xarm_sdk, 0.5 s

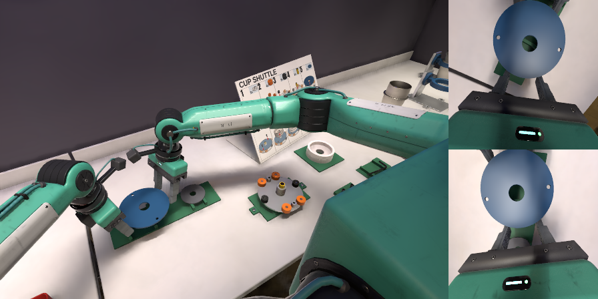R 564 217 929, -9 23 -97, 94 34 0, 57. L 517 348 931, 8 -23 -97, -94 -35 0, 57. Base. Camera 78 286 1471, 68 -36 -64, -47 -88 0
right.set_servo_cartesian([564.3, 217.4, 929.1, -179.7, -14.5, 109.8])
right.set_gripper_position(439)
left.set_servo_cartesian([516.7, 347.7, 930.8, 179.9, -14.3, -69.7])
left.set_gripper_position(438)
base.move(0.0, 0.0, 0.0)

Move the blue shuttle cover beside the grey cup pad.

right.set_servo_cartesian([550.7, 186.2, 948.2, -180.1, -14.8, 108.0])
right.set_gripper_position(436)
left.set_servo_cartesian([508.1, 314.4, 948.2, 180.0, -14.8, -71.7])
left.set_gripper_position(434)
base.move(0.0, 0.2, 0.0)
